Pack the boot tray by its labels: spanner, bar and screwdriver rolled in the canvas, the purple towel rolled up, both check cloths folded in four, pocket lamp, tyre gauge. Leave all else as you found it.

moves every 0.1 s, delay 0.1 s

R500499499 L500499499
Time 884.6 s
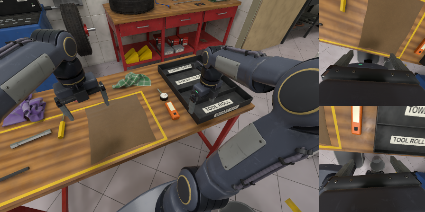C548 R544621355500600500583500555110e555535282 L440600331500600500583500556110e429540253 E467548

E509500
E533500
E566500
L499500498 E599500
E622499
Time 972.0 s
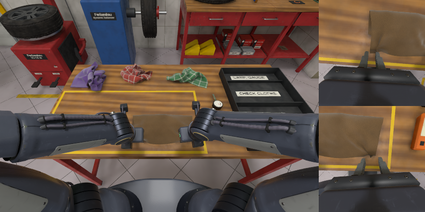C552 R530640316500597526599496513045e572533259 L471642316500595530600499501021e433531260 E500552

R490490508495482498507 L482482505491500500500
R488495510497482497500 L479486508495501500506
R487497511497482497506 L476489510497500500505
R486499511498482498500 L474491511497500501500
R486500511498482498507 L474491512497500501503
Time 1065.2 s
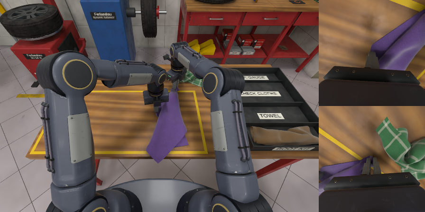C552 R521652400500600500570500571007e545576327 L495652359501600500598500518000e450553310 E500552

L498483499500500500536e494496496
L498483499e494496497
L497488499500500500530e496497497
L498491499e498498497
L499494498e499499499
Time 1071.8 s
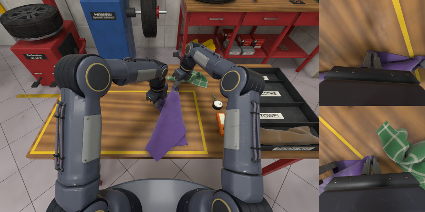C552 R521650400470595499567522571006e558576326 L497653367500600500558500582006e458555311 E500552

R500493496501503500500 L493491500507507494490
R500491495500503500500 L491486500509509493500
R500489494500503500500 L491484500510510492500
R500489494500503500500 L492485501510511492500
R500488494500503500500 L493485501509511492500
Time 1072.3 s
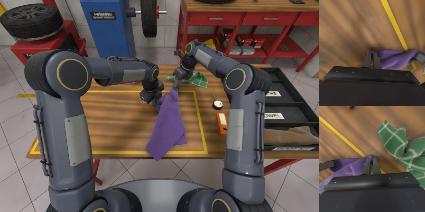C552 R522647398469595501570522568006e560571324 L493648368512598513568482571005e448549305 E500552

R500488494501502501500 L493484501508511493500
R500487494502499503500 L491484501507513494500
R499486493503496504500 L491485501506515496500
R499485494503495505500 L492485502506515497500
R498484493503495506500 L492484503506515497500
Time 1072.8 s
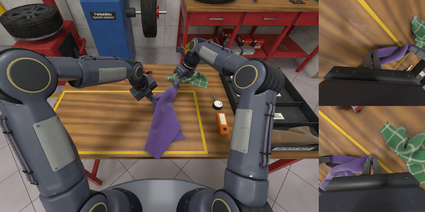C552 R522640395466594504570523568006e563566320 L489640369528594522579465550004e434546299 E500552

R499485493503495505500 L493485503506515497500e478505498
R499483493504495505500 L493484503506515497500
R498483492503495505500 L492484502506515497500
R499483492503495505500 L493483501506514497500
R499484492504495505500 L493482501506514497500
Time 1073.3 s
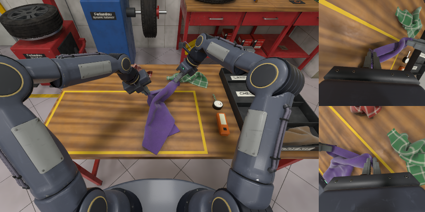C552 R521632392456590506560525576006e569561315 L485632370539589523587456521004e423548297 E500552

R499482493504495505500 L493482500506515497500
R499482493505494505500 L493483500507515497500
R499483493506493505500 L493484501508513497500
R499483493507493505500 L493483500509513497500
R499482494507493505500 L494482499509513497500
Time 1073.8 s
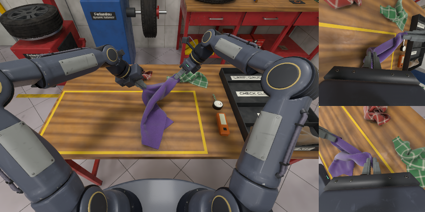C552 R519623388447584508549523584007e574558310 L481622371550583523586450492004e415549293 E500552

R499481494507493505500 L494482499509513497500
R500481494507493505500 L494481499509514496500
R499482494506493505500 L494481499509514496500
R499481494506493505500 L494482499509513497500
R500480494507494505500 L494482498509513497500
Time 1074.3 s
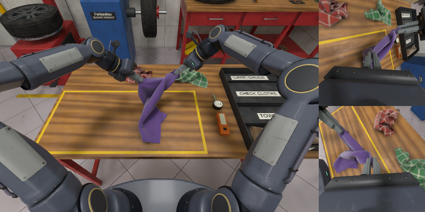C552 R518613385437577511536516592007e579555305 L479612372562575522577448462004e408551290 E500552

R500480493507494505500 L493481498508513497500
R499480493507493504500 L492480499508513497500
R499480493507493504500 L492480499509513497500
R498479493507493505500 L493479499509513497500
R498478492507493505500 L494479499509513497500
